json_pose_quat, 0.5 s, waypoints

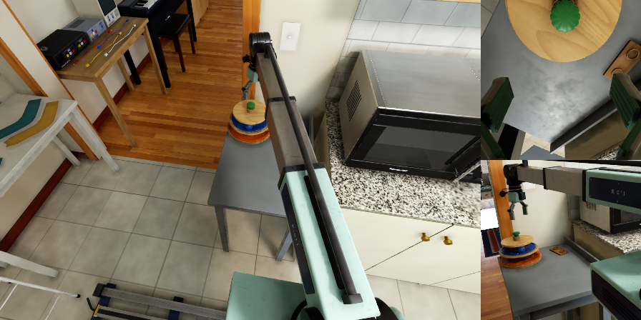R 875 255 249, 1 0 -100, 66 -75 0, 96. Camera 28 182 894, 59 10 -80, 17 -99 0
{"arm": {"position": [0.875, 0.255, 0.249], "rotation": [0.000, -0.936, -0.353, -0.003], "gripper": 0.096}}

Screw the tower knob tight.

{"arm": {"position": [0.805, 0.209, 0.284], "rotation": [0.001, -0.900, -0.436, -0.001]}}
